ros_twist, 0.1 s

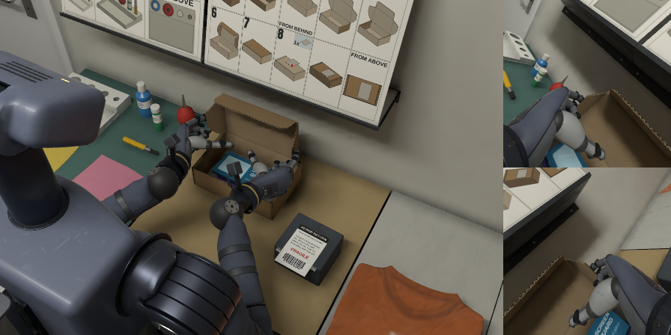R 593 -74 154, 86 47 -20, 48 -88 0, 67, tips 15 -12 123, 15 97 126, 6 43 74, -10 40 66, -21 39 59. L 594 89 155, 85 -48 -20, -49 -87 0, 68, tips 15 12 123, 15 -98 126, 7 -43 75, -10 -40 66, -21 -39 60. Base. Camera -189 -482 1135, 56 34 -76, 50 -87 -2

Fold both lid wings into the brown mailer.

right_twist: {linear: {x: -0.008, y: 0.001, z: -0.001}, angular: {x: 0.00, y: 0.00, z: 0.07}}
right_gripper: {position: 0.065}
right_thumb: {thumb_x: 0.000, thumb_y: 0.000, thumb_z: 0.000}
right_index: {index_x: 0.000, index_y: 0.000, index_z: 0.000}
right_middle: {middle_x: 0.000, middle_y: 0.000, middle_z: 0.000}
right_ring: {ring_x: 0.000, ring_y: 0.000, ring_z: 0.000}
right_little: {little_x: 0.000, little_y: 0.000, little_z: 0.000}
left_twist: {linear: {x: -0.013, y: -0.002, z: -0.001}, angular: {x: 0.00, y: 0.00, z: 0.00}}
left_gripper: {position: 0.066}
left_thumb: {thumb_x: 0.000, thumb_y: 0.000, thumb_z: 0.000}
left_index: {index_x: 0.000, index_y: 0.000, index_z: 0.000}
left_middle: {middle_x: 0.000, middle_y: 0.000, middle_z: 0.000}
left_ring: {ring_x: 0.000, ring_y: 0.000, ring_z: 0.000}
left_little: {little_x: 0.000, little_y: 0.000, little_z: 0.000}
cmd_vel: {linear: {x: 0.000, y: 0.000}, angular: {z: 0.00}}
